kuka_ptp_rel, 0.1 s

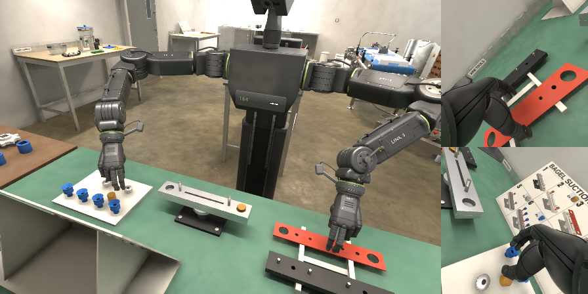R joints 93 61 -110 90 97 -36 -9, 579 -294 86, 0 1 -100, 84 55 1, 37, tips 13 15 104, 20 64 105, 6 65 105, -8 34 55, -18 33 49. L joints 98 68 -123 115 43 -45 71, 506 297 51, 0 -1 -100, -100 0 0, 66, tips 13 0 104, 20 -79 105, 5 -79 105, -8 -34 56, -18 -33 50. Torso joints 707. Base. Camera 1001 158 537, -82 -29 -50, -36 93 5

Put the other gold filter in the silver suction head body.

R: PTP_REL {A1 -1.34, A2 0.07, A3 0.85, A4 -1.90, A5 1.91, A6 -0.04, A7 -3.09}
R: GRIP(37.2)
L: GRIP(65.9)
